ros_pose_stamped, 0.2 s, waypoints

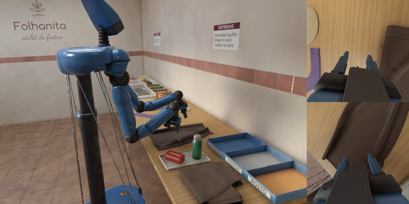R 453 -90 99, 16 45 -88, 72 -67 -21, 58. L 664 185 92, 37 30 -88, -5 -94 -35, 56. Base. Camera -85 -1437 720, 27 92 -28, 96 -29 -4
right_pose: {position: {x: 0.4533, y: -0.0895, z: 0.0988}, orientation: {x: -0.897, y: -0.365, z: -0.165, w: 0.186}}
right_gripper: {position: 0.0583}
left_pose: {position: {x: 0.6639, y: 0.1849, z: 0.0923}, orientation: {x: -0.967, y: 0.058, z: -0.183, w: 0.168}}
left_gripper: {position: 0.0560}
base: {forward: 0.0000, left: 0.0000, turn_left: 0.000}

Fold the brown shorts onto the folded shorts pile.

right_pose: {position: {x: 0.4739, y: -0.0906, z: 0.0988}, orientation: {x: -0.874, y: -0.442, z: -0.144, w: 0.143}}
right_gripper: {position: 0.0613}
left_pose: {position: {x: 0.6423, y: 0.1653, z: 0.0923}, orientation: {x: -0.955, y: 0.202, z: -0.161, w: 0.149}}
left_gripper: {position: 0.0640}
base: {forward: 0.0003, left: -0.0005, turn_left: 0.000}
